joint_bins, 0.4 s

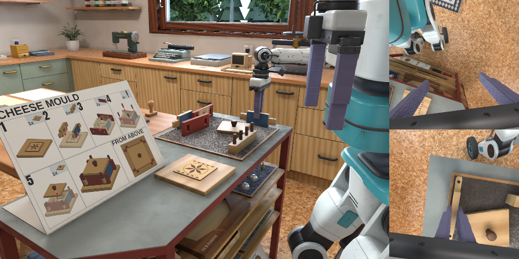R joints -43 63 39 117 -111 92 -144, 274 -498 56, 1 0 -100, 47 88 0, 13. L joints 113 73 -77 137 -58 108 -110, 262 271 305, 0 0 -100, 0 100 0, 128. Torso joints 340. Base. Camera 446 824 462, 7 -94 -34, -100 -8 0

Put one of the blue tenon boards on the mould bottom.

130 131 143 135 138 145 132 1 128 128 128 128 128 128 128 255 128 128 128 128
